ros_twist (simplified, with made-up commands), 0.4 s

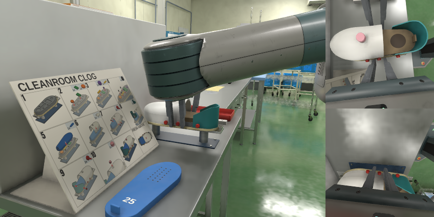R 549 -38 81, 2 31 -95, -100 7 0, 28. L 547 100 82, 2 -31 -95, -100 -8 0, 28. Base. Camera 255 911 339, 38 -89 -23, -92 -40 1

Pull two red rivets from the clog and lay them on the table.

right_twist: {linear: {x: -0.002, y: 0.002, z: -0.001}, angular: {x: 0.00, y: 0.01, z: 0.00}}
right_gripper: {position: 0.000}
left_twist: {linear: {x: 0.000, y: -0.001, z: 0.000}, angular: {x: 0.00, y: 0.00, z: 0.02}}
left_gripper: {position: 0.000}
cmd_vel: {linear: {x: 0.000, y: 0.000}, angular: {z: 0.000}}
